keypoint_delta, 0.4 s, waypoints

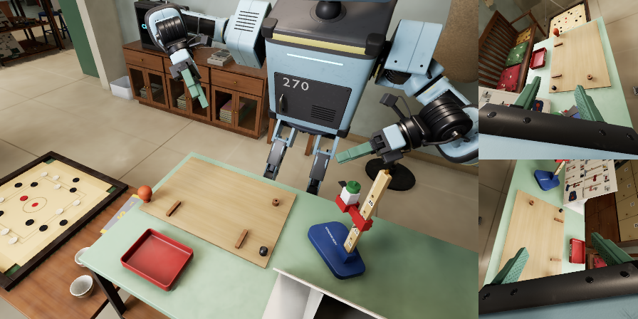R -95 332 668, 43 66 -62, -10 -64 -76, 110. L 258 370 471, -83 55 5, 44 60 67, 60. Base. Camera 638, 3 63 77, 100 -4 0

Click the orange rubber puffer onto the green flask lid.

R499500500501500499501500499 L374503499521517501546565463 B500500500
